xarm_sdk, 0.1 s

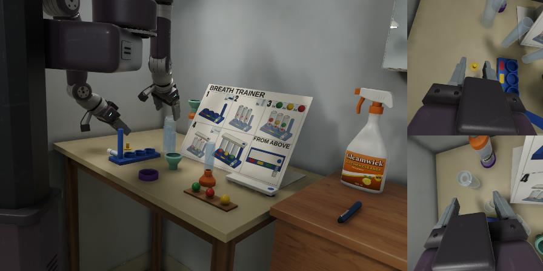R 565 -226 153, 61 -7 -79, -49 -82 -30, 80. L 528 -67 77, 53 -52 -67, -70 -71 0, 40. Base. Camera -621 -366 344, 97 0 -23, 1 -100 7
right.set_servo_cartesian([565.3, -226.0, 153.0, -159.2, -32.2, -42.4])
right.set_gripper_position(723)
left.set_servo_cartesian([528.1, -66.7, 76.9, -179.7, -48.0, -44.6])
left.set_gripper_position(366)
base.move(0.0, 0.0, 0.0)

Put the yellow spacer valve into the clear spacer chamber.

right.set_servo_cartesian([589.5, -216.0, 137.1, -171.2, -41.1, -28.3])
left.set_servo_cartesian([528.2, -67.6, 74.5, -179.6, -48.0, -44.6])
base.move(0.3, 0.1, 0.0)
